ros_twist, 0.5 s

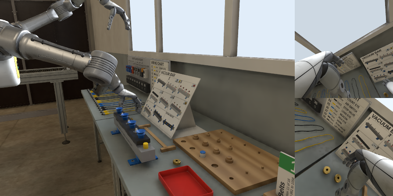R 635 -164 40, 0 0 -100, 100 -2 0, 81, tips 11 3 134, 25 101 136, 7 100 135, -11 99 131. L 674 -29 506, 0 0 -100, -100 0 0, 104, tips 9 10 133, 25 -112 135, 6 -113 135, -11 -113 131. Camera 85 -1242 415, 51 82 -24, 84 -54 -5

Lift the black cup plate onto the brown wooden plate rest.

right_twist: {linear: {x: -0.013, y: -0.020, z: 0.147}, angular: {x: 0.00, y: 0.01, z: -0.05}}
right_gripper: {position: 0.078}
right_thumb: {thumb_x: 0.001, thumb_y: -0.002, thumb_z: 0.000}
right_index: {index_x: 0.000, index_y: -0.003, index_z: 0.000}
right_middle: {middle_x: 0.000, middle_y: -0.006, middle_z: 0.000}
right_ring: {ring_x: 0.000, ring_y: 0.000, ring_z: 0.000}
left_twist: {linear: {x: 0.000, y: 0.000, z: 0.000}, angular: {x: 0.00, y: 0.00, z: 0.00}}
left_gripper: {position: 0.104}
left_thumb: {thumb_x: 0.000, thumb_y: 0.000, thumb_z: 0.000}
left_index: {index_x: 0.000, index_y: 0.000, index_z: 0.000}
left_middle: {middle_x: 0.000, middle_y: 0.000, middle_z: 0.000}
left_ring: {ring_x: 0.000, ring_y: 0.000, ring_z: 0.000}
